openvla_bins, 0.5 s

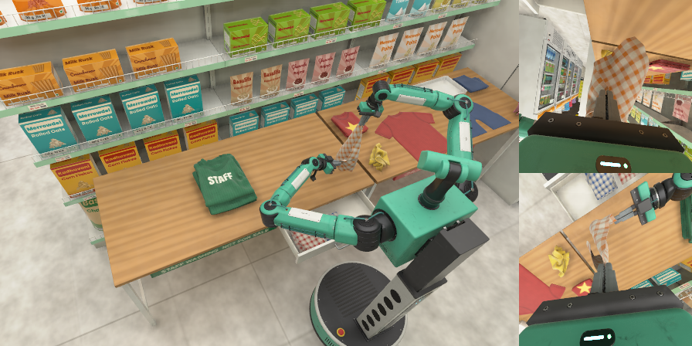R 518 -252 1675, -18 59 79, -98 -3 -20, 2. L 428 -54 1802, 82 -6 57, -43 -71 55, 2. Base. Camera 2359, 4 -63 -77

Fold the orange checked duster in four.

137 141 136 106 148 180 1 104 128 103 109 95 152 0 128 128 128
